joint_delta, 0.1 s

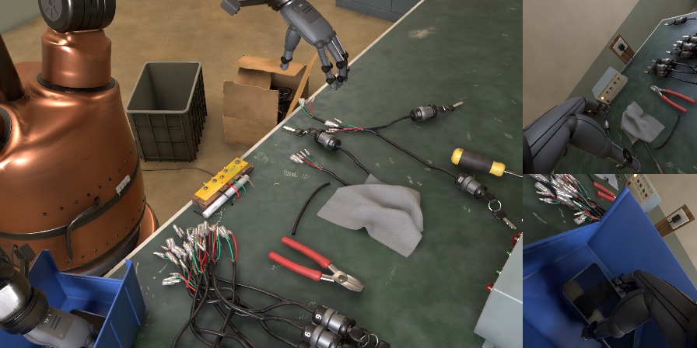R joints 25 39 4 117 -1 -1 -53, 444 -251 25, -16 -8 -98, 88 45 -18, 73, tips 14 -3 104, 18 83 105, 3 83 106, -11 83 102. L joints -1 15 -5 105 -33 24 17, 530 241 281, 0 0 -100, -100 0 0, 81, tips 13 10 103, 18 -89 104, 3 -89 105, -11 -90 102. Torso joints 78. Camera 933 -371 755, -47 55 -69, 79 61 -5

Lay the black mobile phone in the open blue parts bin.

R499499499501500500500485t499520501i500489502m500494500r500496500
